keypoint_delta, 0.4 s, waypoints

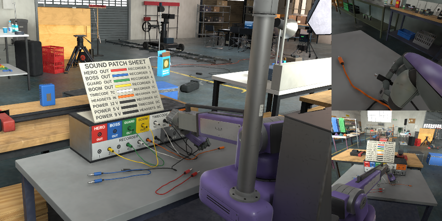R 211 691 1720, 21 88 42, 89 0 -45, 0, tips 19 37 104, 19 56 104, 7 33 70, -8 29 64, -17 31 57. Base. Camera 751, 1 28 96, 100 -4 0

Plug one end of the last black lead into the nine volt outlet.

R499500499496499503504499499t500508494i502492496m500500501r499500498l501500501 B506476500
